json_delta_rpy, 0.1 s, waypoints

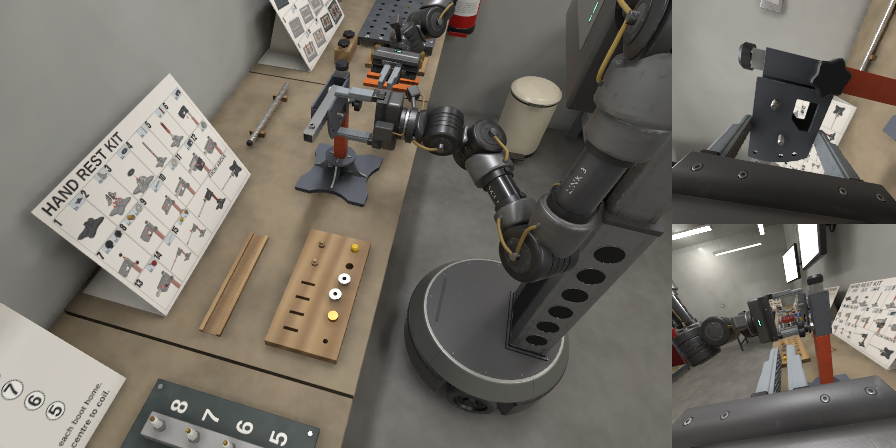R 468 -9 226, 1 100 0, 100 -1 1, 10. L 519 161 249, 100 7 1, 1 0 -100, 85. Base. Camera 295 856 771, 20 -61 -77, -95 -33 1

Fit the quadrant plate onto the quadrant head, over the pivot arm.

{"right": {"position": {"x": 0.3, "y": 0.3, "z": -1.0}}, "left": {"position": {"x": 1.5, "y": 0.4, "z": 2.0}, "rotation": {"roll": 0.4, "pitch": 0.0, "yaw": -0.3}, "grip": 0.70}, "base": {"forward": 0.1, "left": 0.0, "turn_left": 0.0}}
